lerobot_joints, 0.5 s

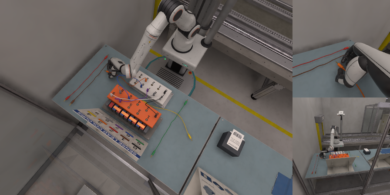R joints 18 35 110 129 -62 19, 547 -361 4, 37 -39 -84, -73 -69 1, 12, tips 24 43 154, 25 91 156, 9 62 105, -14 57 94, -31 55 84. Torso joints 525. Base. Camera 943 160 1113, -32 -14 -94, -53 85 5
{"j1.pos": 18.0, "j2.pos": 35.4, "j3.pos": 110.3, "j4.pos": 128.9, "j5.pos": -61.8, "j6.pos": 18.8, "grip.pos": 9, "thumb_x.pos": 24.2, "thumb_y.pos": 42.7, "thumb_z.pos": 154.3, "index_x.pos": 24.6, "index_y.pos": 90.7, "index_z.pos": 156.4, "middle_x.pos": 8.8, "middle_y.pos": 61.8, "middle_z.pos": 105.3, "ring_x.pos": -13.9, "ring_y.pos": 56.8, "ring_z.pos": 94.1, "little_x.pos": -30.5, "little_y.pos": 55.3, "little_z.pos": 84.4, "t1.pos": 524.8, "forward.pos": 0.0, "left.pos": 0.0, "turn_left.pos": 0.0}

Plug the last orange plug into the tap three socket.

{"j1.pos": 18.1, "j2.pos": 36.4, "j3.pos": 110.4, "j4.pos": 127.9, "j5.pos": -61.3, "j6.pos": 19.8, "grip.pos": 5, "thumb_x.pos": 24.5, "thumb_y.pos": 49.8, "thumb_z.pos": 155.0, "index_x.pos": 25.6, "index_y.pos": 86.6, "index_z.pos": 157.2, "middle_x.pos": 8.7, "middle_y.pos": 61.8, "middle_z.pos": 105.4, "ring_x.pos": -13.9, "ring_y.pos": 57.6, "ring_z.pos": 94.2, "little_x.pos": -30.3, "little_y.pos": 55.3, "little_z.pos": 84.4, "t1.pos": 524.7, "forward.pos": 0.0, "left.pos": 0.0, "turn_left.pos": 0.0}
